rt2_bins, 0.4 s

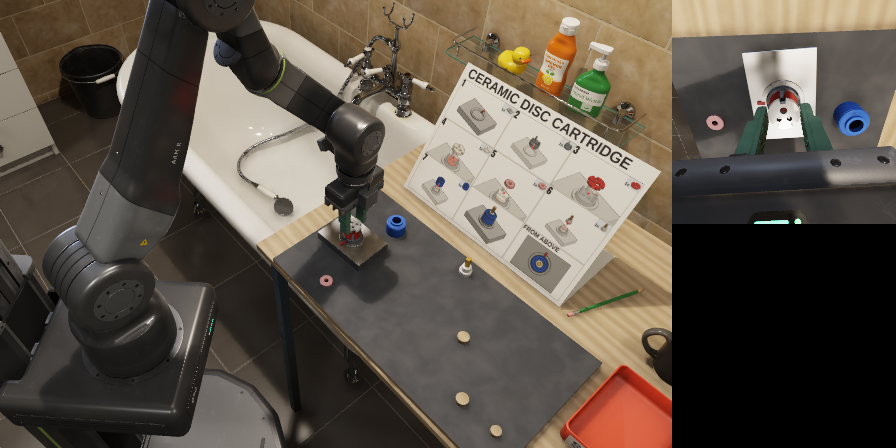R 416 281 79, 0 0 -100, 67 74 0, 33. Base. Camera 428 -449 903, -4 66 -75, 100 7 0

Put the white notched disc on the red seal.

0 128 128 127 128 128 128 187 128 128 128
